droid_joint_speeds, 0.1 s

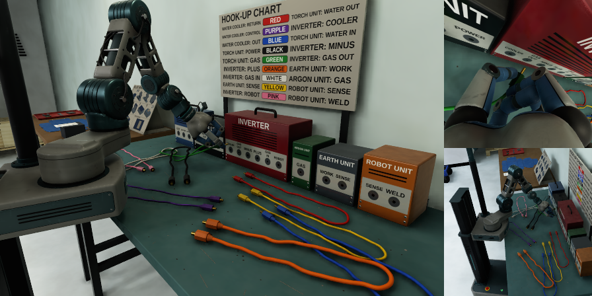R joints -55 11 24 139 34 -11 140, 549 247 93, 69 -12 -72, -16 -99 1, 11, tips 0 -14 157, -14 0 125, 0 16 157, 24 0 95. Torso joints 594. Base. Camera 138 -742 391, 37 88 -28, 92 -39 -2

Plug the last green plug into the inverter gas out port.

[0.83, -0.30, -0.11, 0.38, -0.79, -0.73, -1.16, 1.00, 0.000, 0.000, 0.000, 0.000, 0.000, 0.000, 0.000, 0.000, 0.000, 0.000, 0.000, 0.000, 0.000, 0.000, 0.000, 0.00]
